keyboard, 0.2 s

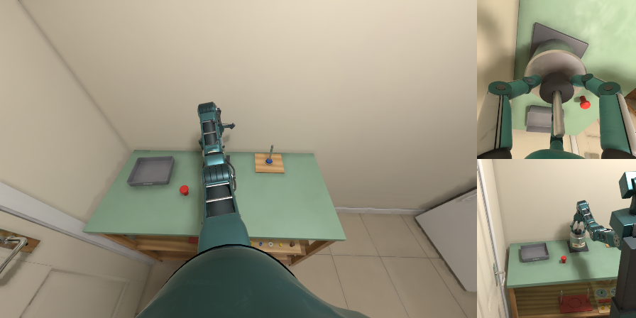R -128 567 571, -12 99 -8, -19 -11 -98, 56, tips 0 -38 152, 31 18 152, -31 18 152. Base. Camera 714, 0 75 66, 100 0 0

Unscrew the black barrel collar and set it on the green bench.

> s1 e24 z8 thumb 0 -2 0 index 5 3 0 middle -4 3 0
